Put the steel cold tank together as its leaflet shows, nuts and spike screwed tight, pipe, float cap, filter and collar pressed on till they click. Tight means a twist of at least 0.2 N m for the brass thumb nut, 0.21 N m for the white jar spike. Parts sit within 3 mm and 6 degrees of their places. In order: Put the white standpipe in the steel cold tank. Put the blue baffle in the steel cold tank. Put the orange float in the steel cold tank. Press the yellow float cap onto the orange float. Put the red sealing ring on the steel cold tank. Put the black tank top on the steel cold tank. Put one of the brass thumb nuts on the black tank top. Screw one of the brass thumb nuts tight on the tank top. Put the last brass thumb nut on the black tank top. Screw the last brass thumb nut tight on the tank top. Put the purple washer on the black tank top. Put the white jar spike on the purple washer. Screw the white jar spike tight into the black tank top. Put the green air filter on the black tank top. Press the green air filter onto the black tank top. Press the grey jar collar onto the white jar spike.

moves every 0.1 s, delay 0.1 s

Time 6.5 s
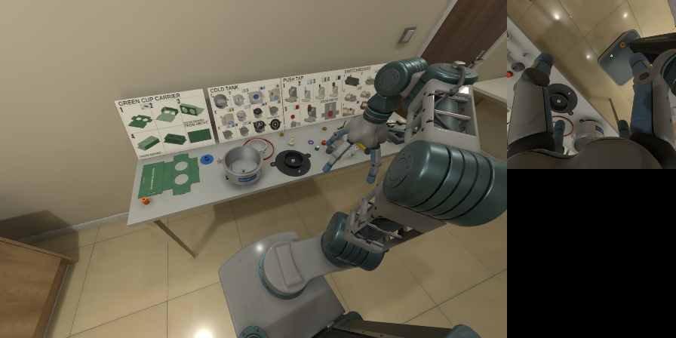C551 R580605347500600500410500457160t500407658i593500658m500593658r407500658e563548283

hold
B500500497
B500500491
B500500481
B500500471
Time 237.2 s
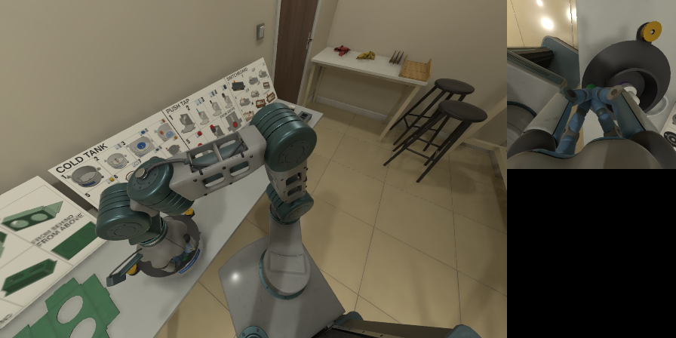C551 R447630280500600500481500598001t500491659i512500659m500511659r488500660e512550309

R499507500t500519489i474500484m500476485r528500483
R499506501t500518489m500477485r527500482
Rt500515492i481500489m500483490r522500487
Rt500511495i487500493m500489494r515500492
Rt500509496i490500495m500492496r512500494
R499504501t500508496i491500495m500493496r511500494
R498494502t500491502i507500501m500509502r494500500
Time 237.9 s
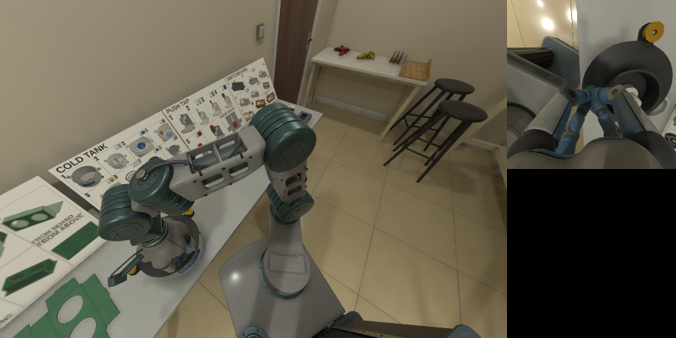C551 R447631279500600499481501598000t500492658i511500659m500509658r489500659e511551309

R496482505t500458504i539500503m500541504r462500503
R491471517t500441501i553500501m500556502r440500499
R485468530t500445496i553500497m500555497r449500498
R480476539i535500495m500535495r465500494
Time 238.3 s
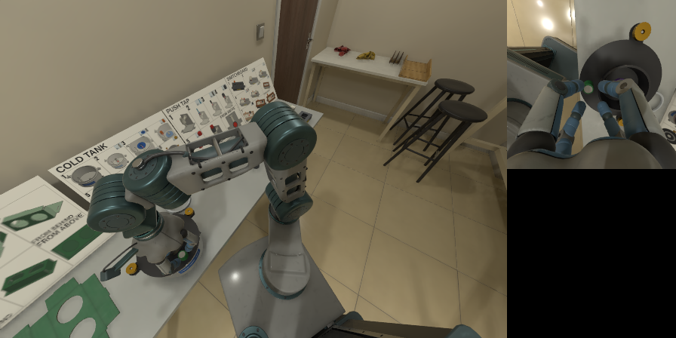C551 R446624283500600500481500598064t500457663i540500662m500540662r460500663e512550310

R477487544r485500496
R476496547501501500500t500496499
R475501548
R474506548
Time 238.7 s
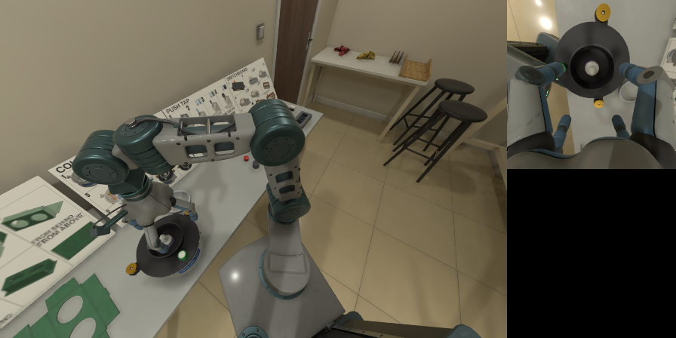C551 R437617300500600499482501598129t500426657i574500657m500574658r427500658e508551313

R475510549r499500500
R475514548
R475519547
R477526544
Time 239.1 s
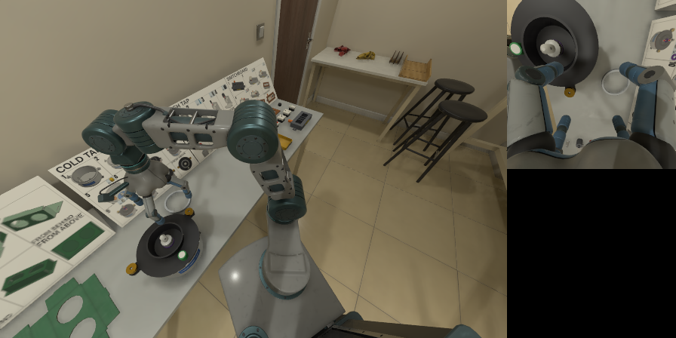C551 R428620318500600500482501598130t500425657i574500657m500574657r426500657e498554317

R480532540
R483540533
R486546526
R490548516e485518508
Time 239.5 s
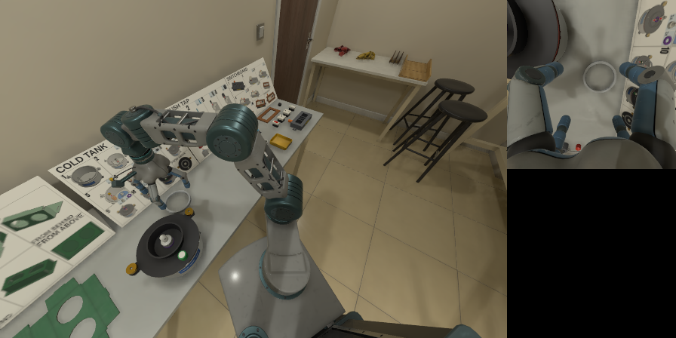C551 R418634337500600500482501598130t500425657i574500657m500574657r426500657e488559323

R495545508500501501500
R498535503
R499524501
R500512499
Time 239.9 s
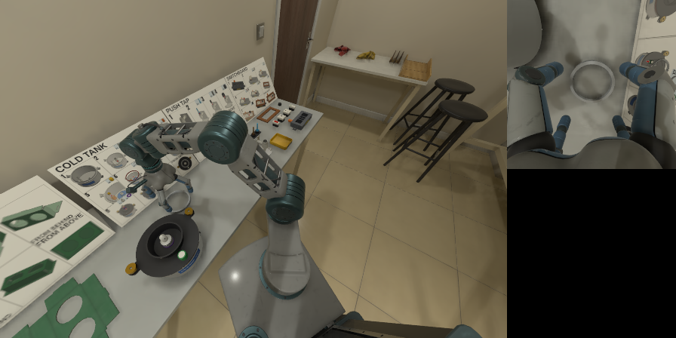C551 R415650342500600499483501599130t500425657i574500657m500574657r426500657e482565326

R500504499
hold
hold
R500507500
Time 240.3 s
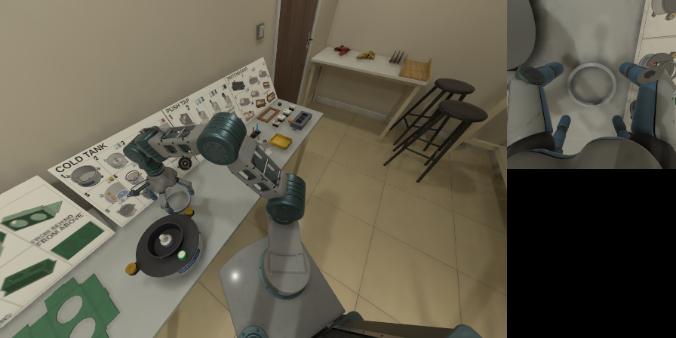C551 R415654342500600500483500599130t500425657i574500657m500574657r426500657e482566326

R499515500
R499520500
R500520500
R501518500
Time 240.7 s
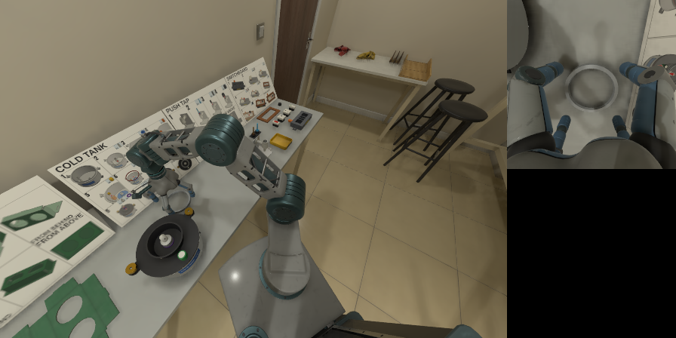C551 R415659342500600500483500599130t500425657i574500657m500574657r426500657e480567326

R500513500
R500507500
hold
hold
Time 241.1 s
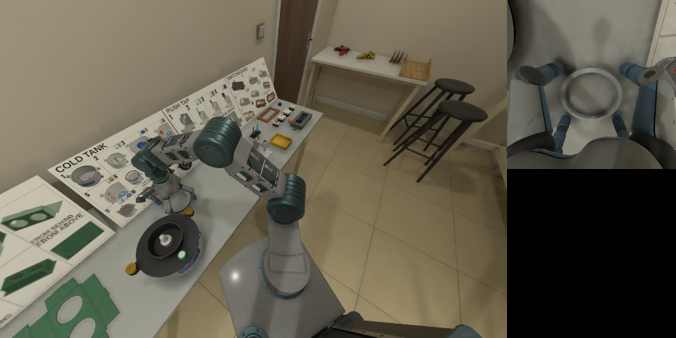C551 R415665342500600500483500599130t500425657i574500657m500574657r426500657e478569327

hold
Rt500512500i487500500m500488500r512500500
hold
Rt500512500i488500500m500488500r512500500
Rt500512500i488500500m500488500r512500500
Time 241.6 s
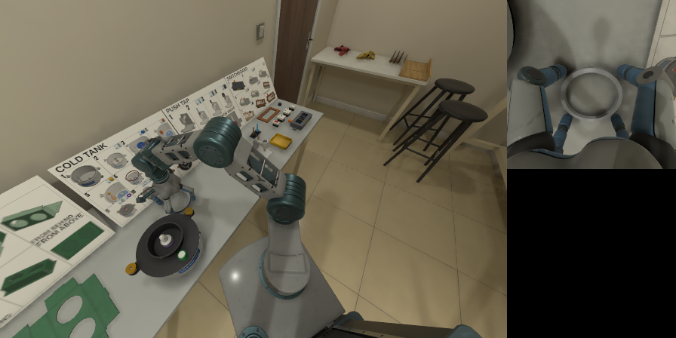C551 R415665342500600500483500599114t500434657i566500657m500567658r433500658e478569327

Rt500502500i497500500m500497500r503500500
Rt500504500i492500500m500492500r508500500
Rt500507500i487500500m500486500r513500500
hold
hold
Rm500488499
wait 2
R501487500
R502472500
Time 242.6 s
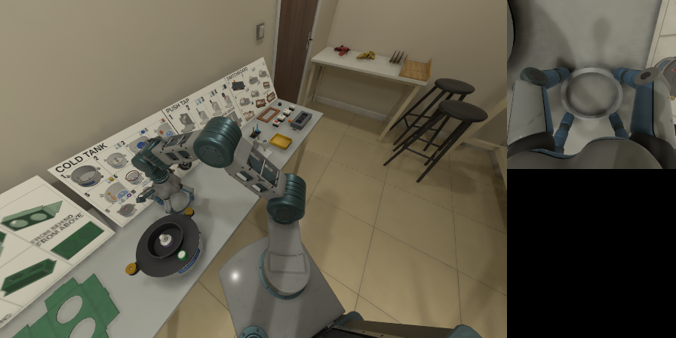C551 R415665342500600500483500599107t500438658i563500658m500563657r437500658e478569327

R501456498
R500448496
R500445490
R503447484
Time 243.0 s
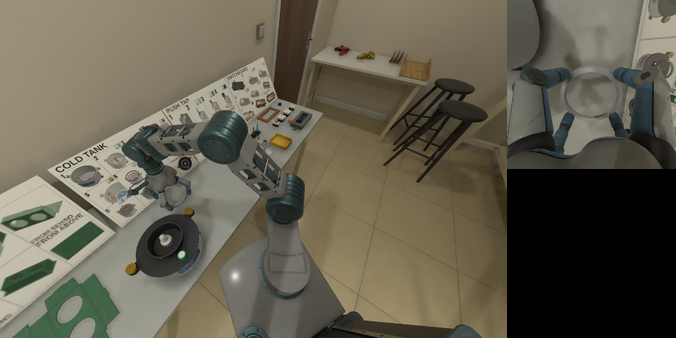C551 R415649341499600500483500599107t500438658i563500658m500563657r437500658e483563325

R507452474
R511457466500499499500
R514464459
R516471455
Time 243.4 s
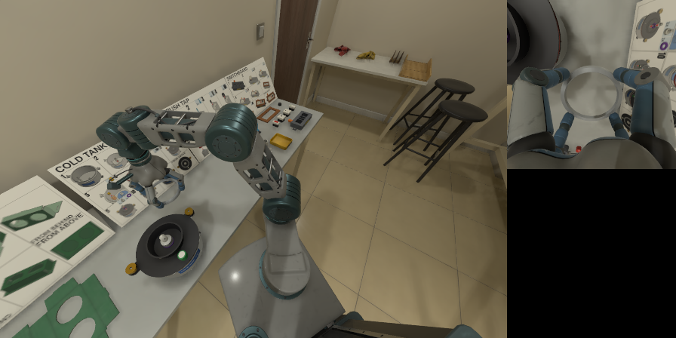C551 R418629331499600500483500598107t500438658i563500658m500563657r437500658e489557320

R517477451
R518482448
R519488445
R518495445
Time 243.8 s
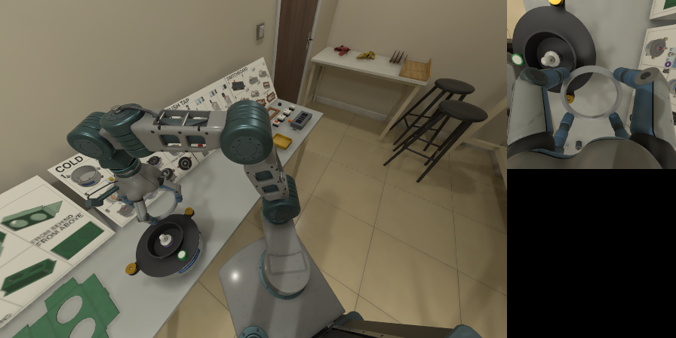C551 R425618311499600500482500598106t500438658i563500658m500563657r437500658e497552314

R516508452
R513519462e505502491
R508524477
R505522489
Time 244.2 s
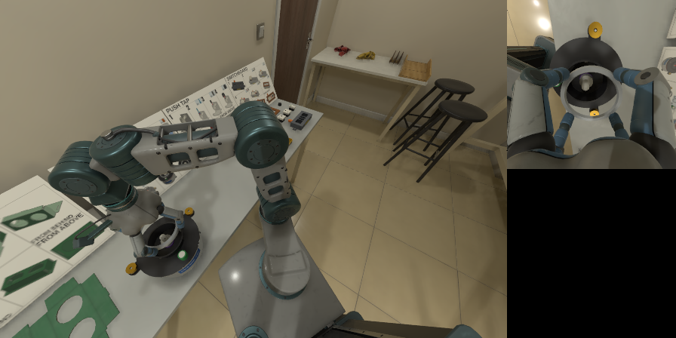C551 R432621292500600500482499598106t500438658i562500658m500563657r437500658e502551310

R500514497499499500500
R499505500
hold
hold
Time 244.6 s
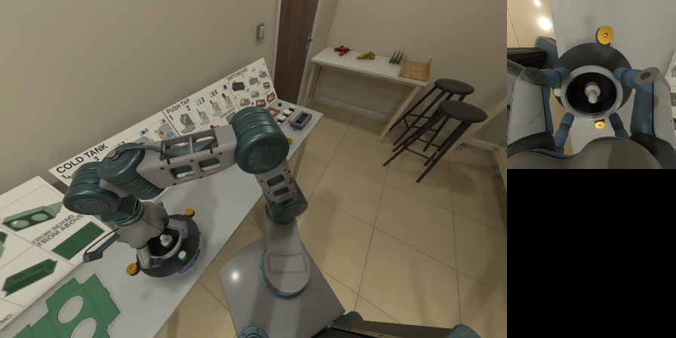C551 R433627289500600500481500598106t500438658i562500658m500563657r437500658e501552309

hold
R500500502
R500500504
hold
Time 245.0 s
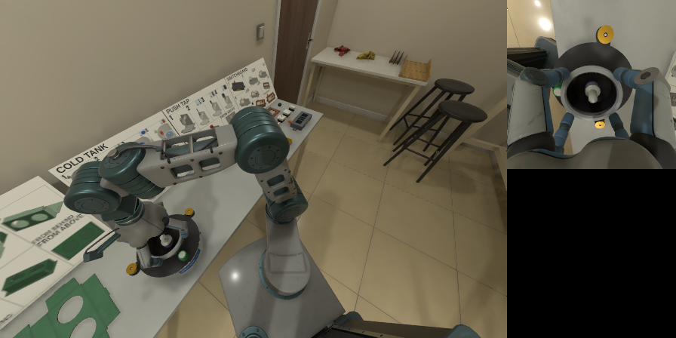C551 R433627289500600500481500598106t500438658i562500658m500563657r437500658e501552309

hold
R500500500
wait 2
R500502499
R500505499
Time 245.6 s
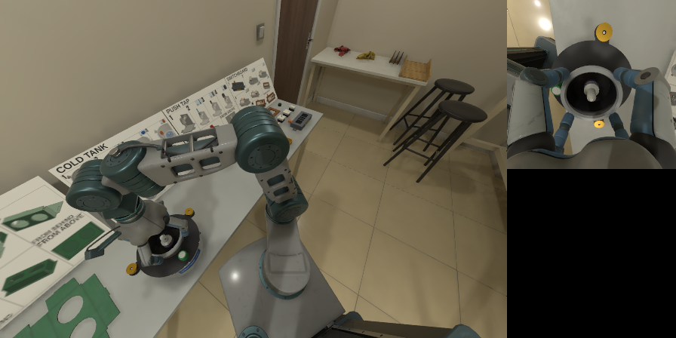C551 R432627290500600500481500598106t500438658i562500658m500563657r437500658e501552310

R500507499
R499507500
R500507500
R500508501
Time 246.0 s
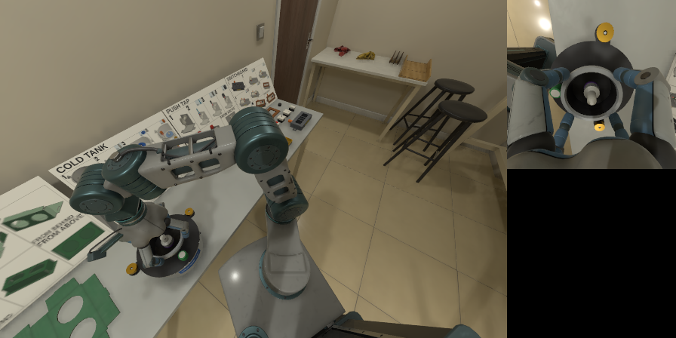C551 R432630290500600500481500598106t500438658i562500658m500563657r437500658e501553309

R500509500
R500510500
R500510501
hold
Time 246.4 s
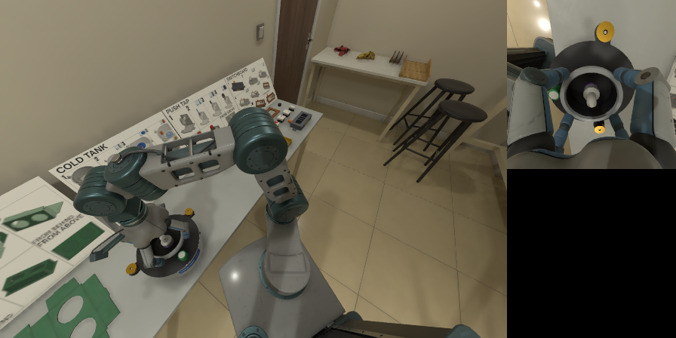C551 R432631290499600499482500598107t500438658i563500658m500564657r437500658e500553309

hold
Rt500504500i494500500m500494500r506500500
Rt500501500i499500500m500501500r501500500
Rt500498500i502500500m500502500r498500500
Rt500496500i504500500m500504500r496500500
R500503500t500490500i510500500m500510500r490500500
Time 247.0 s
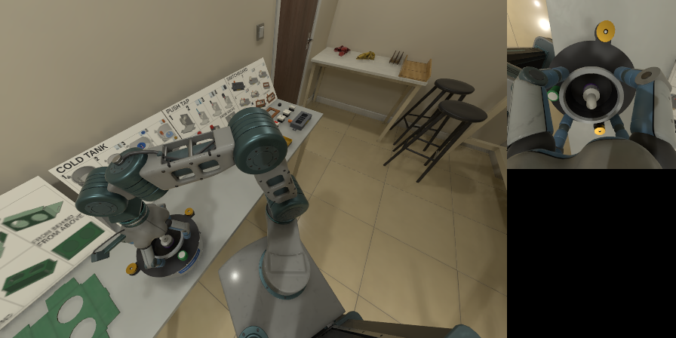C551 R432632290500600499482500598111t500436657i564500657m500566657r435500658e500553309

Rt500479499i522500499m500520500r478500499
Rt500482500i518500500m500517501r483500500
Rt500490500i511500500m500511500r490500500
Rm500503500
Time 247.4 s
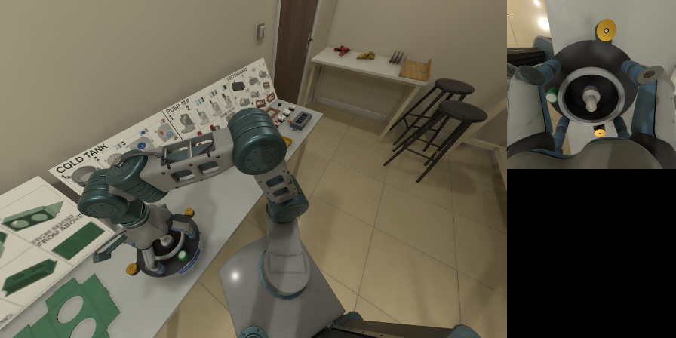C551 R432633290500600500481500598145t500417657i581500658m500581657r418500658e500553309

hold
R500494500
R500483500
R502469500
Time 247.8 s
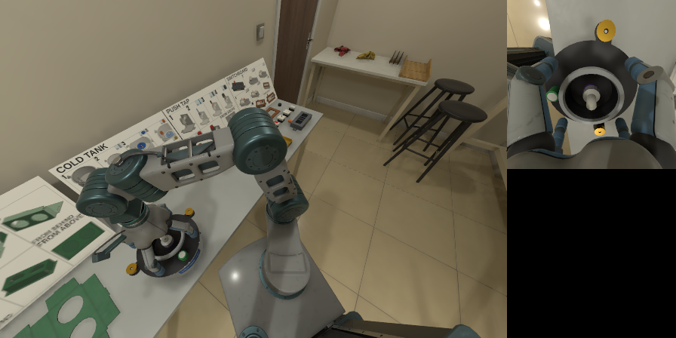C551 R432632290500600500481500598150t500415658i585500658m500584658r416500658e501553309

R505457498
R511453496
R517456494
R520466494
